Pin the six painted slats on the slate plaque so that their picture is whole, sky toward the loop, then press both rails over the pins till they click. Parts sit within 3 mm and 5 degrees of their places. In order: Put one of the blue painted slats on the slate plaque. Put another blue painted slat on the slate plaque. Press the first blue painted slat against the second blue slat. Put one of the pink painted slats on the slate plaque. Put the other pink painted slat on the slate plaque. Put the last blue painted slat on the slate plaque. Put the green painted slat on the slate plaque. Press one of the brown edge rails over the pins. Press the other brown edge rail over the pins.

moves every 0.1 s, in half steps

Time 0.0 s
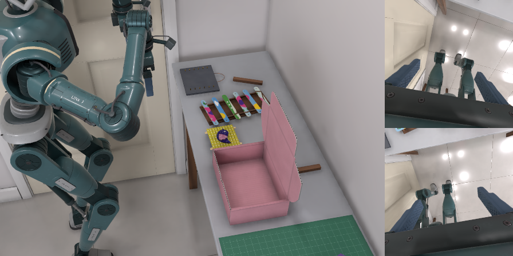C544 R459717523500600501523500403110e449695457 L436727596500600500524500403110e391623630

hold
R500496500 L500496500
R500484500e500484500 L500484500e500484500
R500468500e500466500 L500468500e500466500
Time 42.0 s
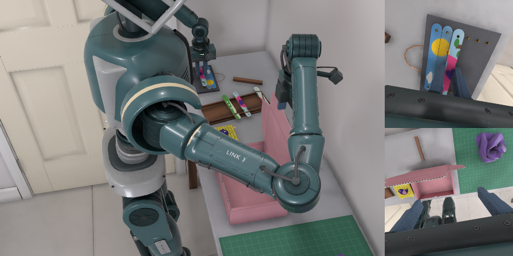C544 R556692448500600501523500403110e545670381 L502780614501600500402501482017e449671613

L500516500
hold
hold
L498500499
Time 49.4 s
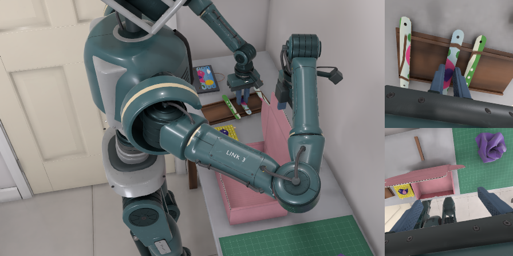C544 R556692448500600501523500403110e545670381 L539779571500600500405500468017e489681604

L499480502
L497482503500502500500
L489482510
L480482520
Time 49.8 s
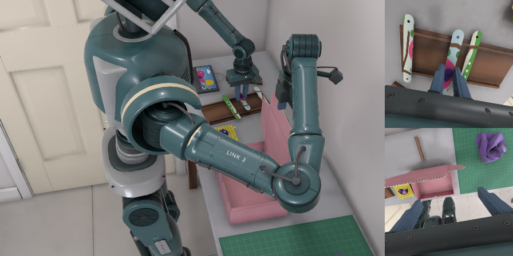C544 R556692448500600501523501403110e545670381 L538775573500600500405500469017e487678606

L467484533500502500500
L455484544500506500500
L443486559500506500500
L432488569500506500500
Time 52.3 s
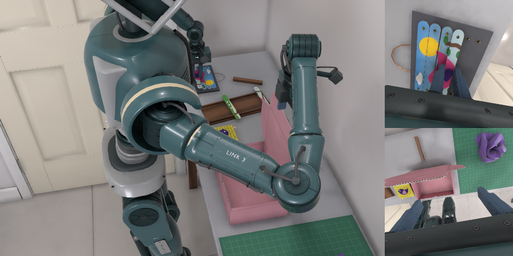C544 R556692448500600501523500403110e545670381 L497781613500600500402500482017e446672613

L500506500
L500506500
hold
hold
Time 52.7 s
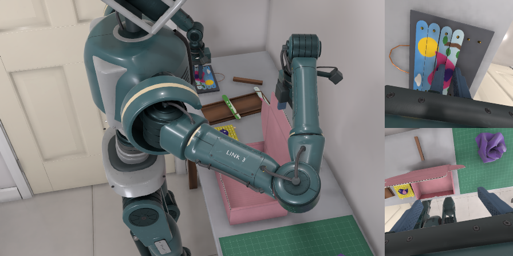C544 R556692448500600501523500403110e545670381 L497782613500600500402500482017e447672613

hold
hold
L502500501500500500515
L502500501500500500510
hold
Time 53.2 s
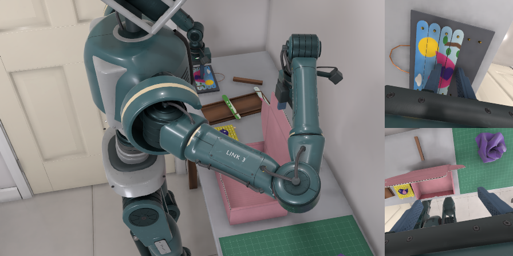C544 R556692448500600501523500403110e545670381 L497782613500600500402500482027e447672613

hold
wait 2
L500492500
L500484500500500500505
L500476500
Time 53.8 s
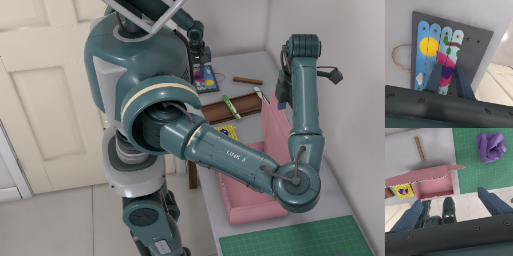C544 R556692448500600501523500403110e545670381 L497781613501600500402501482031e446672613

L498472499500498500503
L501476498500490500500
L505480497500478500500
L510486494500470500500
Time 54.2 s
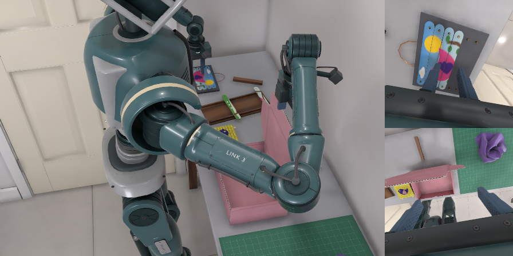C544 R556692448500600501523500403110e545670381 L497775613501600500403501474034e442670612

L510490492500464500500
L512490493500462500500
L512490493499462502500
L515492491500462500500
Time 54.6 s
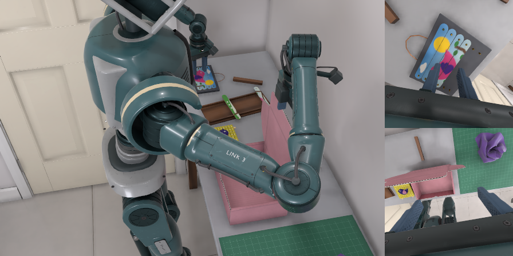C544 R556692448500600501523500403110e545670381 L500773611500600500414500448034e443670613

L517494490500462500500
L517494490500462500500
L519494491500462500500
L521496489500462500500
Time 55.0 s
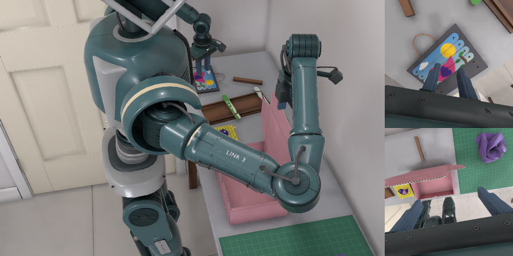C544 R556692448500600501523500403110e545670381 L504772609500600501433501426034e445671613

L524496488500462500500
L524496486500462500500
L527496484500462500500
L531496483500462500500e531502502
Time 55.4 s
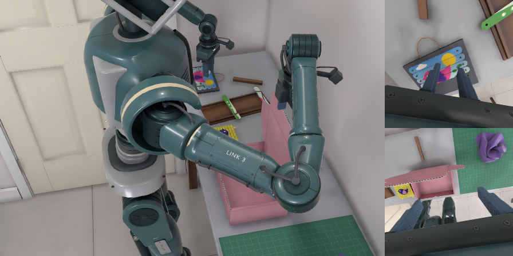C544 R556692448500600501523500403110e545670381 L509771606500600501457501410034e450672613

L533496484500462500500e533502500
L534496482500462500500e531504500
L532496480500462500500e529504499
L537496479500462500500e533504498
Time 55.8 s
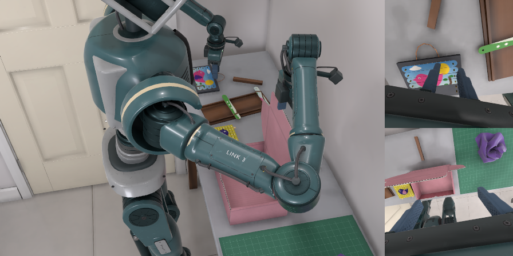C544 R556692448500600501523500403110e545670381 L517770602500600501485501401034e457672613

L539498479500462500500e536506497
L539500479500462500500e538506496
L539500477500462500500
L542500476501462498500
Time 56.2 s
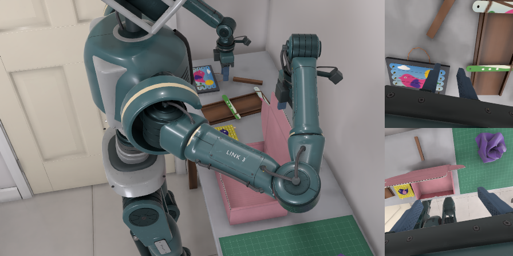C544 R556692448500600501523500403110e545670381 L526770597499600501514501401034e465674612

L542500476499462498500
L540500475498462499500
L539500477500462500500
L539498479500462500500
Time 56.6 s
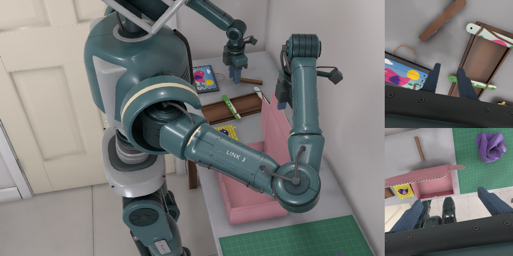C544 R556692448500600501523500403110e545670381 L535770592500600500542500409034e473676611

L539500479500462500500
L536500481500462500500e538502487
L536500481500462500500
L536502482500462500500
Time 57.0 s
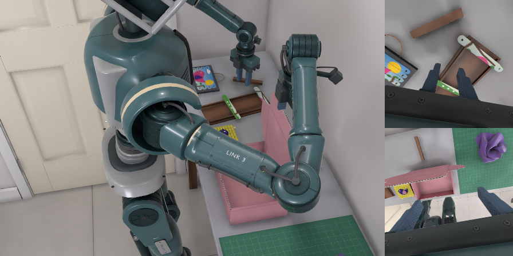C544 R556692448500600501523500403110e545670381 L543770588499600500567500426034e481677608

L532504481500462500500
L527504482500462500500
L529502483500462500500
L527504484501462498500
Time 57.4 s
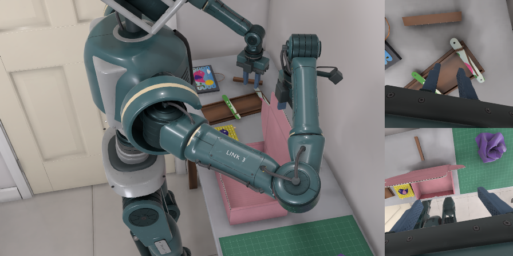C544 R556692448500600501523500403110e545670381 L550770584499600500586501448034e488679605

L524504486501462498500
L521504489500462500500
L520506489500462500500
L517508490500462500500e522502487
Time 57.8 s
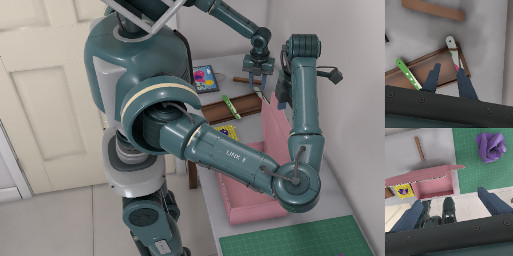C544 R556692448500600501523500403110e545670381 L555771581500600500597500475034e492681602

L517506492500462500500
L517506492500462500500
L512508493500462500500
L512508493500462500500
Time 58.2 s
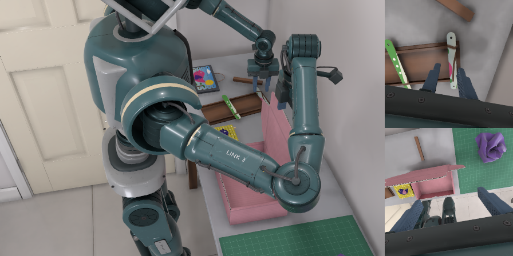C544 R556692448500600501523500403110e545670381 L558773580499600500600501504034e496682600

L512510495500464500500
L510514494500468500500
L507516496501474498500
L503522497501486498500
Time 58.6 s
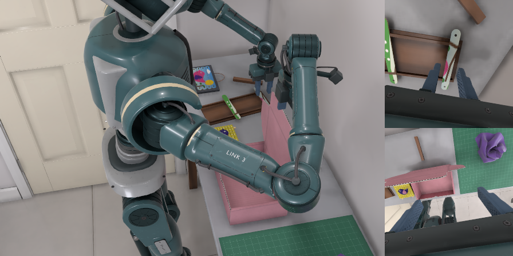C544 R556692448500600501523500403110e545670381 L561776579500600500596501528034e498685598

L501526498
L500526500
L502522501
L502516501
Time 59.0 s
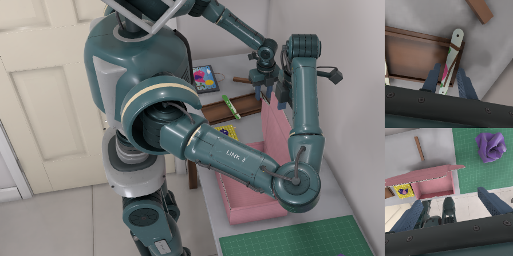C544 R556692448500600501523500403110e545670381 L561781579500600500595500530034e499688596

L500510500
hold
hold
L500500500500500500496
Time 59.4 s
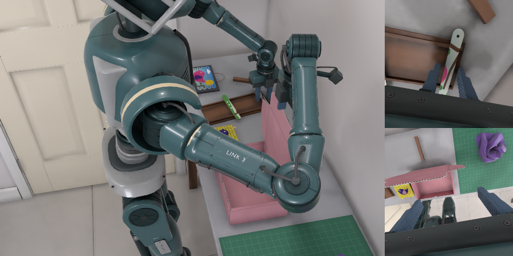C544 R556692448500600501523500403110e545670381 L561783579500600500595500530034e499688596

hold
L500500500500500500496
hold
L500500500500500500496
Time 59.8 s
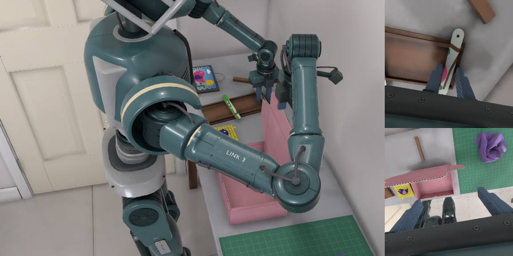C544 R556692448500600501523500403110e545670381 L561783579500600500595500530027e499688596

hold
L500500500500500500496
hold
L500500500500500500496
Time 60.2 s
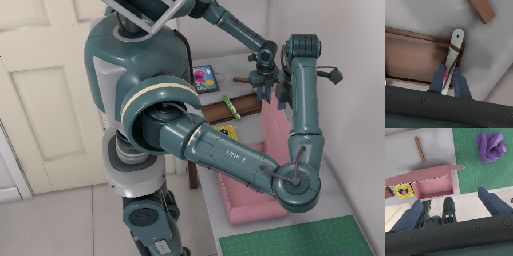C544 R556692448500600501523500403110e545670381 L561783579500600500595500530019e499688596

hold
hold
L500500500500500500496
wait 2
L500494500
L498486499
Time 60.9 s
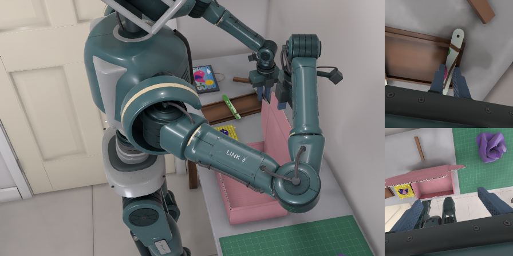C544 R556692448500600501523500403110e545670381 L561782578500600500595500530017e499688596

L499476502e498480508
L499470502500502500500
L498474501500510500500
L493484502499520502500
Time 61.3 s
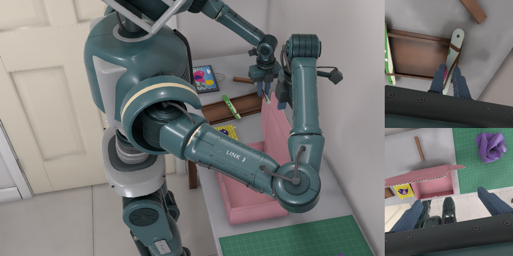C544 R556692448500600501523501403110e545670381 L560776579500600500597500525017e498684598

L492490506499530502500
L488490505500536500500
L486492505500538500500
L486492507500538500500
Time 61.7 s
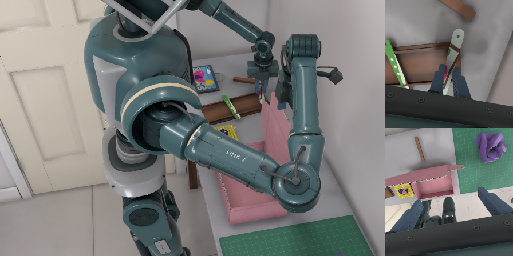C544 R556692448500600501523501403110e545670381 L558774580499600500600501498017e495683600

L485494509500538500500
L483494510500538500500
L481496509500538500500e487488511
L479496509500538500500
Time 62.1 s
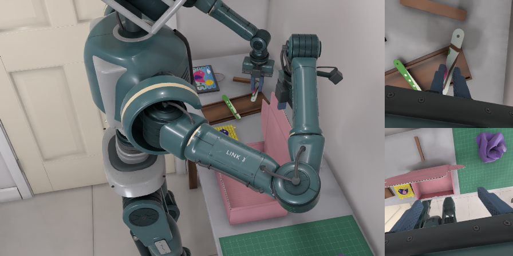C544 R556692448500600501523500403110e545670381 L554773582500600500595500469017e492681602

L477496510500538500500
L474496514499538502500
L473496516499538502500
L471496515500538500500
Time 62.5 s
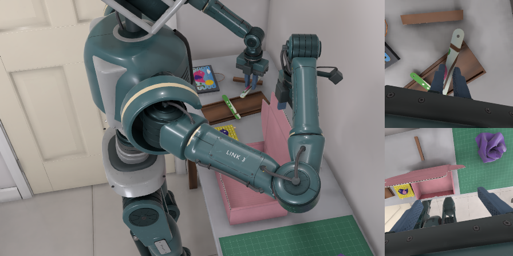C544 R556692448500600501523501403110e545670381 L548772585499600500582500443017e487680605

L467498516500538500500
L464498518500538500500
L464498519500538500500
L462496519500538500500
